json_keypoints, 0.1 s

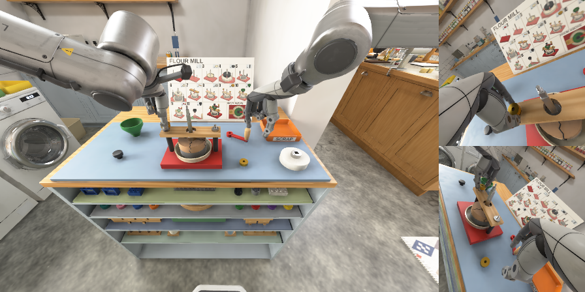R 499 -100 153, 0 0 -100, 82 57 0, 27, tips 14 20 134, 16 81 136, 7 47 80, -11 43 71. L 534 177 147, 0 0 -100, -93 -38 0, 13, tips 15 -30 134, 16 -70 135, 7 -49 67, -11 -47 60. Camera 140 1 380, 77 1 -63, 2 -100 0
{"right": {"points": [498.9, -100.3, 273.3, 479.5, -113.4, 153.3, 518.4, -86.3, 153.4], "thumb": [13.6, 20.3, 134.1], "index": [16.3, 81.0, 135.7], "middle": [6.9, 46.8, 79.7], "ring": [-10.7, 43.3, 71.3]}, "left": {"points": [533.8, 176.8, 266.9, 518.6, 170.7, 146.9, 549.1, 183.2, 146.9], "thumb": [15.3, -30.3, 133.8], "index": [16.2, -70.3, 135.4], "middle": [6.9, -48.6, 67.4], "ring": [-10.7, -47.1, 60.1]}}

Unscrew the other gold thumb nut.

{"right": {"points": [499.0, -100.5, 273.2, 479.5, -113.7, 153.1, 518.7, -86.2, 153.3], "thumb": [13.9, 20.3, 134.1], "index": [16.2, 80.7, 135.7], "middle": [6.9, 46.9, 79.2], "ring": [-10.7, 43.2, 70.7]}, "left": {"points": [534.0, 176.4, 267.0, 516.8, 169.6, 147.0, 551.1, 183.6, 147.1], "thumb": [14.5, -26.8, 134.1], "index": [16.1, -73.9, 135.7], "middle": [6.9, -47.9, 68.1], "ring": [-10.7, -47.2, 60.1]}}
